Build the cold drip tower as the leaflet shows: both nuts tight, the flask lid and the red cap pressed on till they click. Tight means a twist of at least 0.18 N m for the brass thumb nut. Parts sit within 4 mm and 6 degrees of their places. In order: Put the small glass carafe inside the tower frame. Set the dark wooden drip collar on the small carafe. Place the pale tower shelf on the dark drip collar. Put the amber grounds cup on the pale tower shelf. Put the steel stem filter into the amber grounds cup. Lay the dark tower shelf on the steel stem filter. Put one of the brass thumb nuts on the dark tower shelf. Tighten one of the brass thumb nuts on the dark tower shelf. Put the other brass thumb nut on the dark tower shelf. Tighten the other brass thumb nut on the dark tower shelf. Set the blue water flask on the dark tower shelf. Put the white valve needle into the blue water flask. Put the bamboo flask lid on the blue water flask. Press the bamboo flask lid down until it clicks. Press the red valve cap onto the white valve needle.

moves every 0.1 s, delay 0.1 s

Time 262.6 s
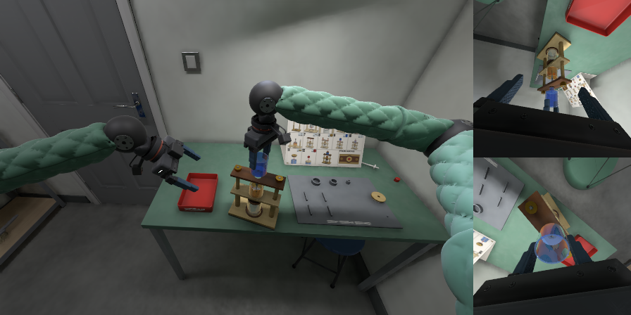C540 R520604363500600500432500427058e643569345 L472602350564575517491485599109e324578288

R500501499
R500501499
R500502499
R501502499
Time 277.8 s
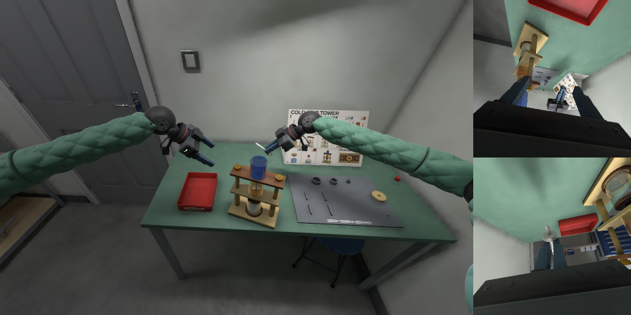C540 R530628412429570509493506400007e663591320 L480610383564575517491485599085e338585307

R454506496504493508500e472524520 L507505525501500500496
R457505496504494507500 L506505525
R463504496504495506500 L505505524501499500496
R467503496503495505500 L506506523e517504516
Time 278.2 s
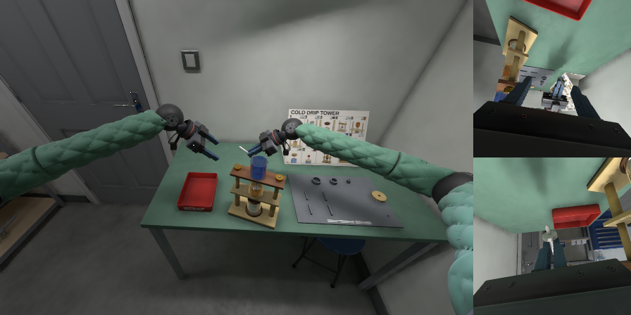C540 R511631410421562505502511401007e653600327 L483613393564575516492485599077e344587313

R474502497502496504500 L505505520500500500496
R479502497502497504500 L504503516
R484501497502498503500 L503502512500500500496
R489500498 L502501507
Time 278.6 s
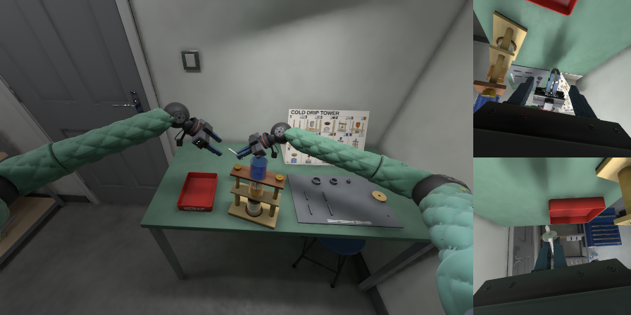C540 R500633409417556502508515401007e646606331 L485616402564575516492485599069e349587318

L501499502501500500496
hold
L499498499500499500496
hold
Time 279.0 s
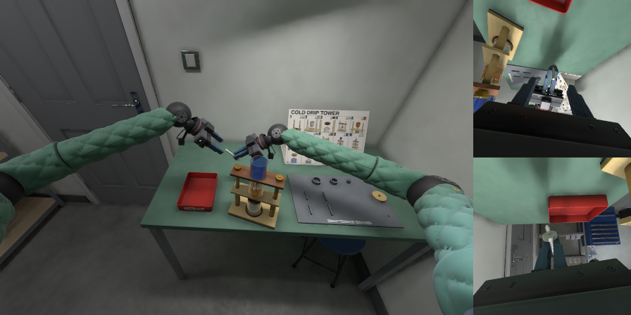C540 R497634409417555502508516402007e645607331 L486617404564575517492485599061e350588319

L500499499500500500496
hold
L500499499500500500496
L499498499
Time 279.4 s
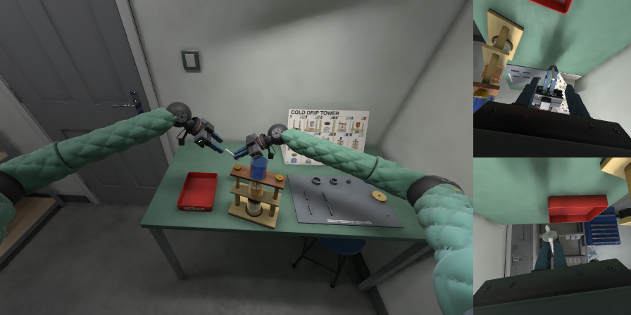C540 R497634409417555502508516402007e645607331 L486617404564575517492485599053e350588319

L499498499500500500496
hold
L499499499501500500496
hold
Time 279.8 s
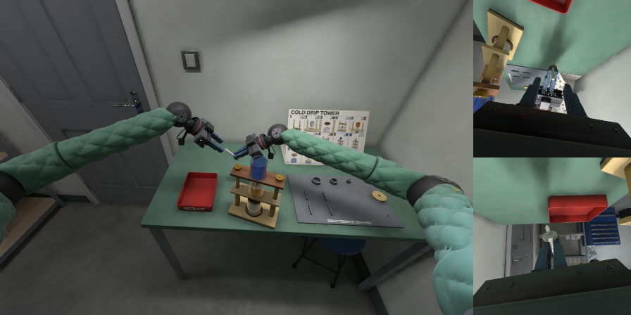C540 R497634409417555502508516402007e645607331 L486617404564575517492485599045e351588319

L500498498500500500496
L500498498
L500499499500500500496
L502503500
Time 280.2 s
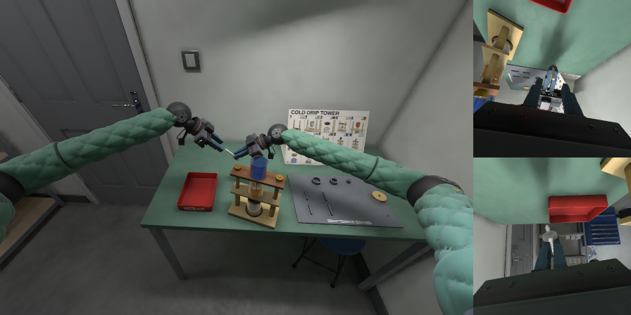C540 R497634409417555502508516402007e645607331 L486617404564575517492485599037e350588319

L504506501
L506508501
L507508502500500499496
L507508502
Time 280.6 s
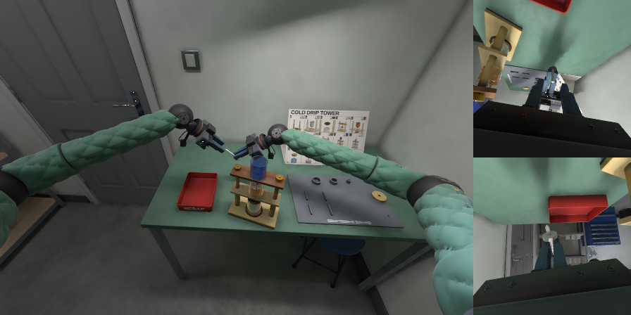C540 R497634409417555502508516402007e645607331 L487619405564575517492485599033e352589320

L507508501500500500497
L507507501
L506506500
L504505500
